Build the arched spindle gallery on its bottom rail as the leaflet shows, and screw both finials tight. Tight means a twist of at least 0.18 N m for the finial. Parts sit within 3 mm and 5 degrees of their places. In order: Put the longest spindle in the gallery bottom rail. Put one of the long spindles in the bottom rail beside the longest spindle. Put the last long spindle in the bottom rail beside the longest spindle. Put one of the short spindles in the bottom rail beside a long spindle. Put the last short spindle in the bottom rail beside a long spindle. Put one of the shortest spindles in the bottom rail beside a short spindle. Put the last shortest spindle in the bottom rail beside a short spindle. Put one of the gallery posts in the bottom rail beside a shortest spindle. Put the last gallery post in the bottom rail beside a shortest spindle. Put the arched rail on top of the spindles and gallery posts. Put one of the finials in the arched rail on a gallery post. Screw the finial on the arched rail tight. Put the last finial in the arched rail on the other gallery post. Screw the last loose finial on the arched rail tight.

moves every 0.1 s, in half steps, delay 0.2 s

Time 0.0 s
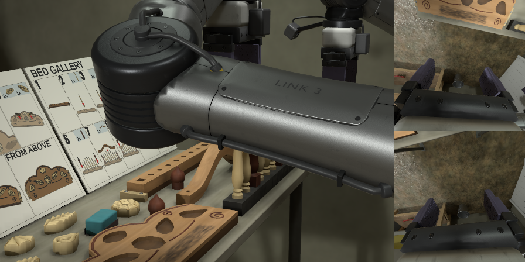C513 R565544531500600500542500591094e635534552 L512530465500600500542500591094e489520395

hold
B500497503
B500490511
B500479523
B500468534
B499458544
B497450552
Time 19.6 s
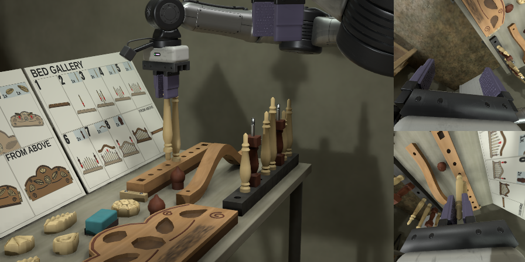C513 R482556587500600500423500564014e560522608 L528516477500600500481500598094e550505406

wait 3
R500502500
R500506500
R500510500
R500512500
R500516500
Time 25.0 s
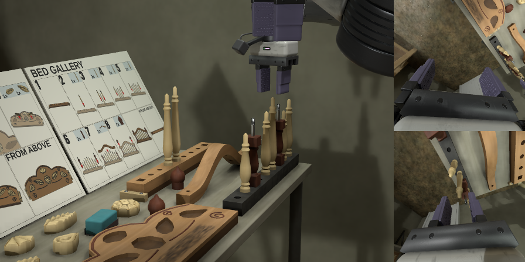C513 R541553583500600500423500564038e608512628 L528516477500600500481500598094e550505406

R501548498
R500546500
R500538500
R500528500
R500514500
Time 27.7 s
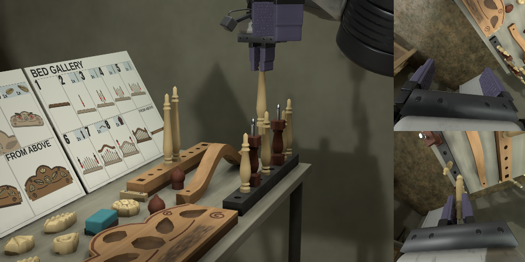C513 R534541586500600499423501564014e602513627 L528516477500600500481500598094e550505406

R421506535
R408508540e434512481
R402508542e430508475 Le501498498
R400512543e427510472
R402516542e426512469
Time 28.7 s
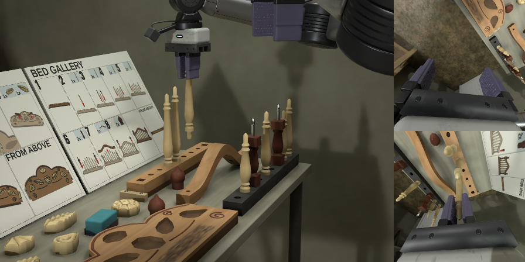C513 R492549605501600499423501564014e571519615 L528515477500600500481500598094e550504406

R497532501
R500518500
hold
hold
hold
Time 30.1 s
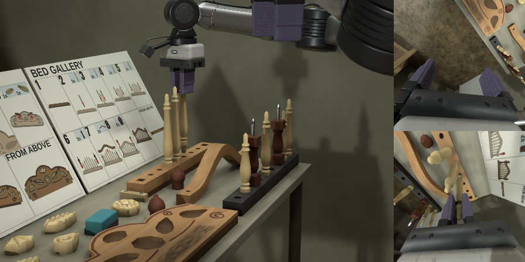C513 R490557606500600500423500564014e571522615 L528516477500600500481500598094e550504406

R500522500
R500522500
R500518500
R500514500
R500508500
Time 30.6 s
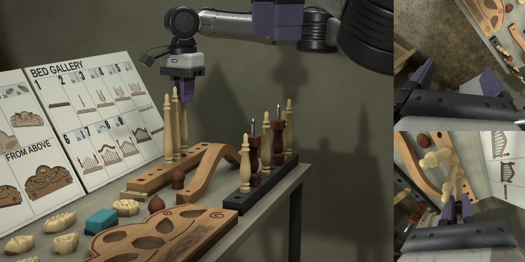C513 R490562606500600500423500564014e571523615 L528516477500600500481500598094e550504406

hold
hold
R500502500500500500522
hold
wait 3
R500500500
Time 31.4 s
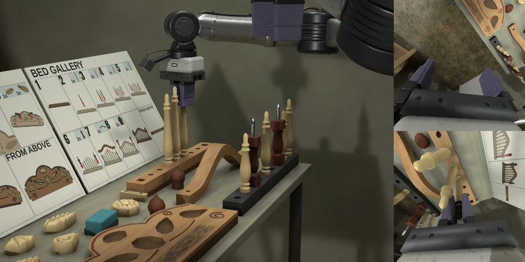C513 R490564606500600500423500564015e571523615 L528516477500600500481500598094e550504406

hold
hold
R500486500
R500460500
R505442498
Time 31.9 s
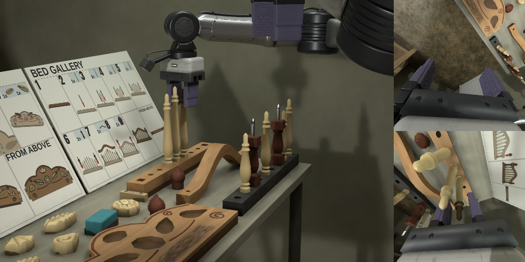C513 R490564606500600500423500564036e571523615 L528516477500600500481500598094e550504406

R516436494
R525448490
R525472490
R528488491
R540492495
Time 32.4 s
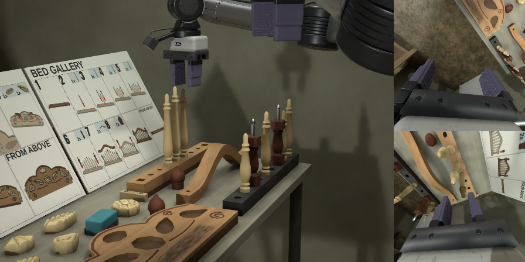C513 R494550604500600500423500564036e573520617 L528516477500600500481500598094e550504406

R560492504500500500505
R582494515
R596496526
R602498531
R605500535498500499497
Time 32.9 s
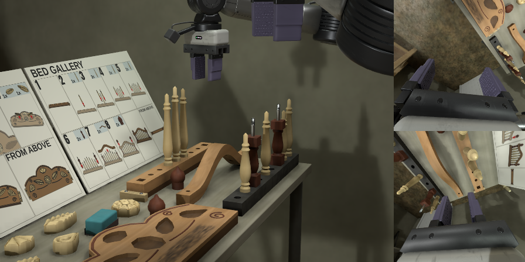C513 R509548605500600500423500564041e590516625 L528516477500600500481500598094e550504406

R604502537e610476520
R606504533e610478511
R607512527e615482504
R598524514
R581538497
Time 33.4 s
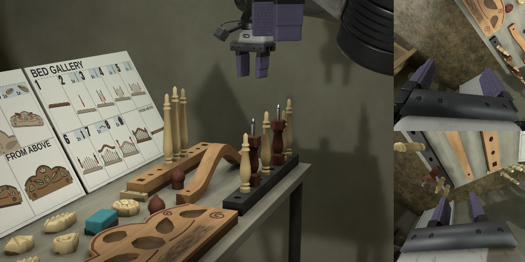C513 R537549614500600500423500564038e621509629 L528516477500600500481500598094e550504406

R557544487
R532538489
R513524495
hold
R500502500
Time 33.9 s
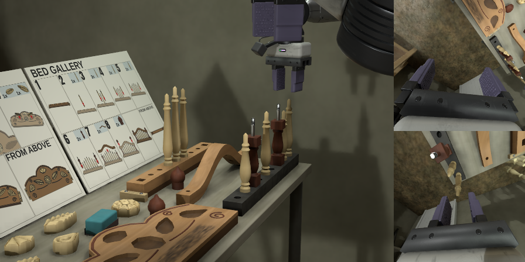C513 R554558613500600500423500564038e634507627 L528516477500600500481500598094e550504406

hold
hold
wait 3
R500518500
R500538500
R500548500
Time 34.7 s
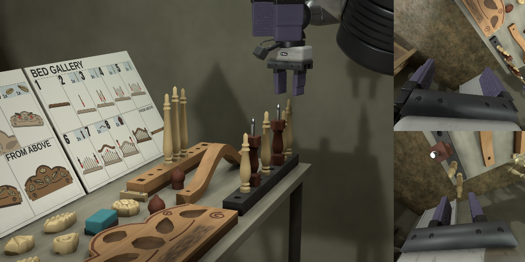C513 R554560613500600499423500564038e634507627 L528516477500600500481500598094e550504406

R500546500
R500538500
R500528500e499510502
R500514500e497510501
R500504500
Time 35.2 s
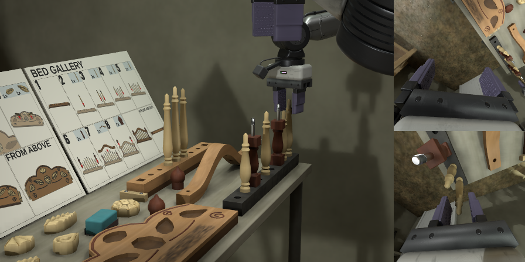C513 R554571613500600499423500564038e632507628 L528516477500600500481500598094e550504406

hold
R500500500502500501462
hold
R500500500500500500500
hold
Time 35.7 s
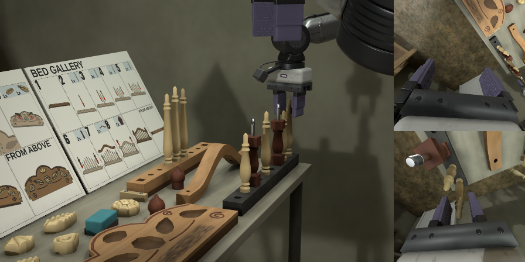C513 R554572613500600500423500564038e632508628 L528516477500600500481500598094e550504406

hold
hold
hold
hold
R500496500
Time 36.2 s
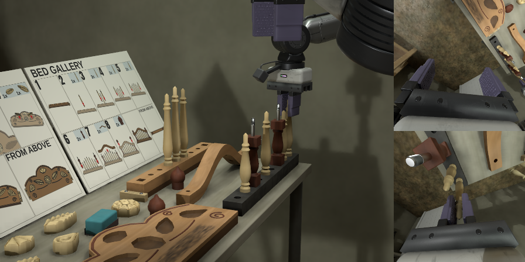C513 R554571613500600500423500564014e632508628 L528516477500600500481500598094e550504406

R500476500
R500454500
R492436503
R483434507
R472454511
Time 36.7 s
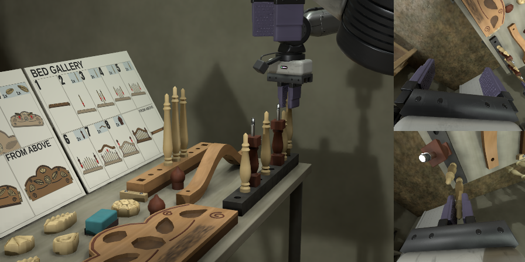C513 R553563613500600500423500564014e633507627 L528516477500600500481500598094e550504406

R467478513
R469492514
R471498510
R457500506
R437498503
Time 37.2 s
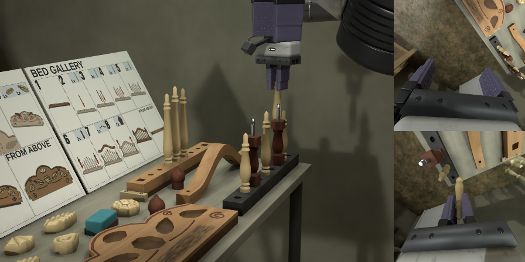C513 R546556616500600500423500564014e626508628 L528516477500600500481500598094e550504406

R414496494
R402496486
R399496480
R397496479
R395496483
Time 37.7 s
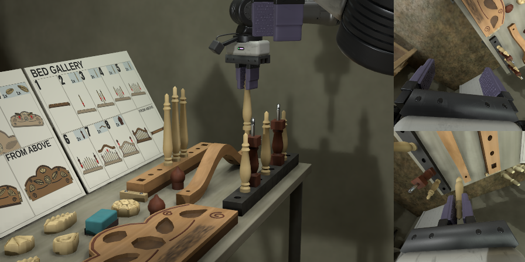C513 R524555614500600500423500564014e604513628 L528516477500600500481500598094e550504406

R397496488
R408500502
R424504515
R449514518
R472526513e472502489
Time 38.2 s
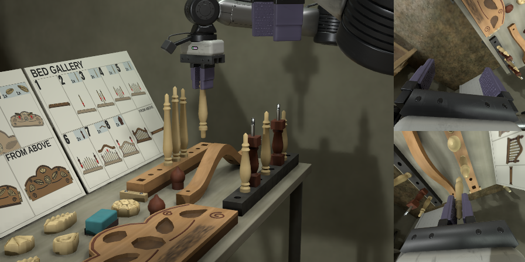C513 R498555613500600499423501564014e579519620 L528515477500600500481500598094e550504406

R488532507
R496528503
R502516501
R502504501
hold
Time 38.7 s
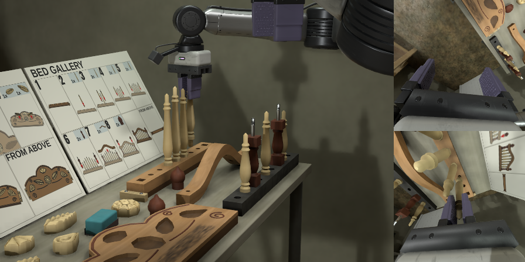C513 R494562615500600500423500564014e576520618 L528516477500600500481500598094e550504406

hold
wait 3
R499502502
R499506502
R500512500
R500516500
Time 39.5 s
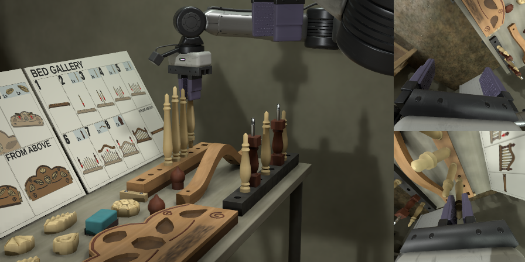C513 R494562615500600500423500564014e576521618 L528516477500600500481500598094e550504406

R500518500
R500520500
R500522500
R500522500
R500518500
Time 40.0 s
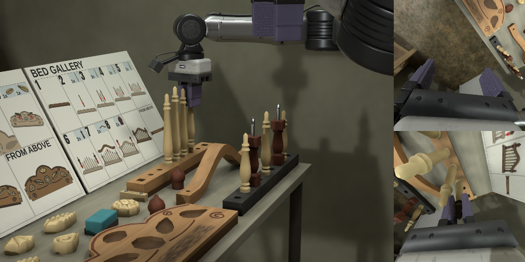C513 R494567615500600500423500564014e576522618 L528516477500600500481500598094e550504406

R500514500
R500508500
hold
hold
R500504500500500500522
hold
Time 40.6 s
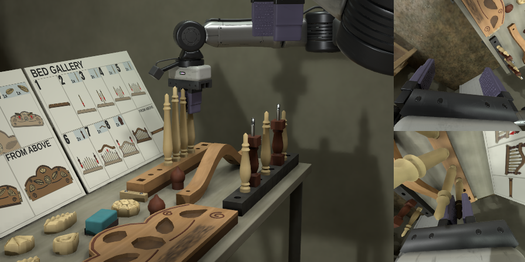C513 R494570615500600500423500564014e576522618 L528516477500600500481500598094e550504406

hold
hold
hold
hold
R502486501
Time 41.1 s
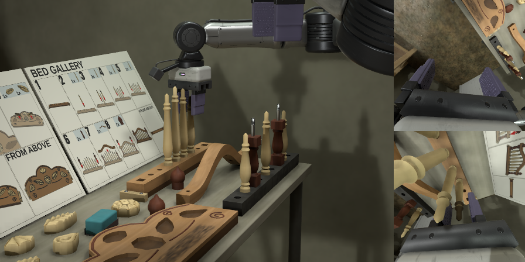C513 R494570615500600500423500564036e576523618 L528516477500600500481500598094e550504406

R502460501
R508434497
R523414489
R543418474500500500505
R561436452
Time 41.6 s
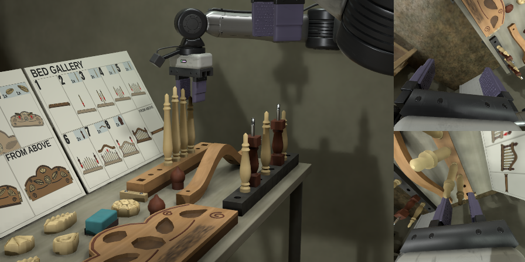C513 R497558614500600500423500564036e578520619 L528515477500600500481500598094e550504406

R570460432
R569480420
R568494413
R567500408499500497497
R567506410
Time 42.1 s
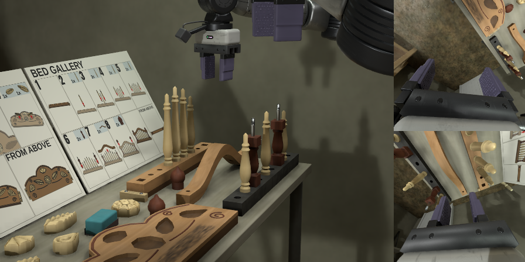C513 R514548596499600500423499564041e589516624 L528516477500600500481500598094e550504406

R569514411
R569526425
R566542445
R552546465
R533540482
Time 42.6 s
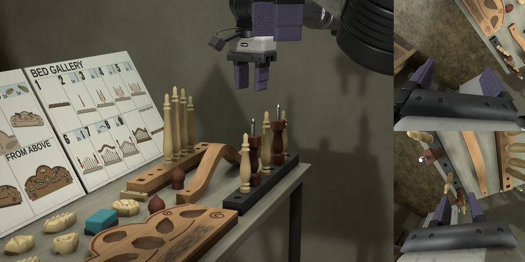C513 R532553576500600501423499564038e596515626 L528516477500600500481500598094e550504406

R515528492
hold
hold
hold
hold
